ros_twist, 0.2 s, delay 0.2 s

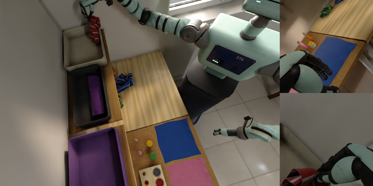R 344 -706 528, 25 -21 -95, 72 -61 32, 0, tips 12 31 106, 18 42 106, 4 41 107. L 357 198 142, 0 0 -100, -58 82 0, 24, tips 12 -21 105, 18 -58 106, 3 -58 106. Base. Camera 669 -94 955, -28 -29 -92, -59 80 -7

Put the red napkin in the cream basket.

right_twist: {linear: {x: 0.021, y: -0.015, z: -0.023}, angular: {x: 0.02, y: 0.03, z: 0.00}}
right_gripper: {position: 0.000}
right_thumb: {thumb_x: 0.000, thumb_y: 0.000, thumb_z: 0.000}
right_index: {index_x: 0.000, index_y: 0.000, index_z: 0.000}
right_middle: {middle_x: 0.000, middle_y: 0.000, middle_z: 0.000}
left_twist: {linear: {x: 0.000, y: 0.000, z: 0.000}, angular: {x: 0.00, y: 0.00, z: 0.00}}
left_gripper: {position: 0.024}
left_thumb: {thumb_x: 0.000, thumb_y: 0.000, thumb_z: 0.000}
left_index: {index_x: 0.000, index_y: 0.000, index_z: 0.000}
left_middle: {middle_x: 0.000, middle_y: 0.000, middle_z: 0.000}
cmd_vel: {linear: {x: 0.000, y: 0.000}, angular: {z: 0.00}}
